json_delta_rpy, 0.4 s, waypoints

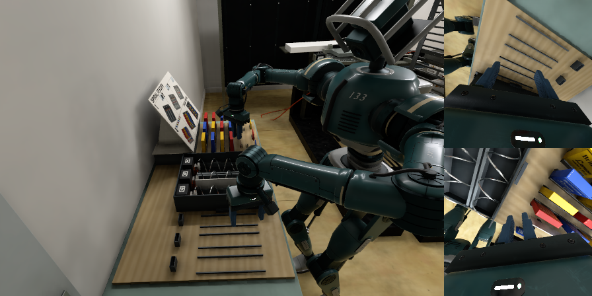R 396 -267 149, -1 2 -100, 53 -85 -2, 18. L 497 186 148, 3 -6 -100, 100 4 2, 72. Base. Camera 640 605 678, -16 -82 -55, -97 22 -5

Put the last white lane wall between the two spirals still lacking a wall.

{"right": {"position": {"x": -26.7, "y": -80.1, "z": 0.3}, "rotation": {"roll": 0.0, "pitch": 0.5, "yaw": 17.1}, "grip": 0.19}, "left": {"position": {"x": -0.1, "y": 0.0, "z": 0.1}, "rotation": {"roll": 0.0, "pitch": 0.0, "yaw": -0.1}, "grip": 0.65}, "base": {"forward": 0.0, "left": 0.1, "turn_left": 0.0}}
